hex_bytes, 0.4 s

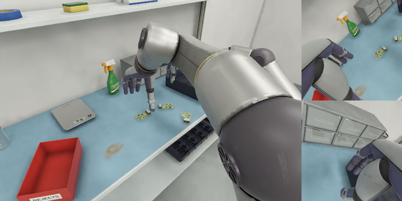R 110 495 923, -14 99 5, -14 -7 99, 40, tips 16 23 137, 25 80 138, 5 80 138, -14 79 134. L -33 338 494, 0 100 0, 50 0 -86, 106, tips 17 12 136, 28 -115 137, 5 -116 138, -18 -116 134. Camera 616, -1 58 82, 100 1 0

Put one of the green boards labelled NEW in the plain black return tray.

9C848693D80D6F99238BA8008008008008008008008008007FE814800801800800800800800000800800800800800800800800800800800800
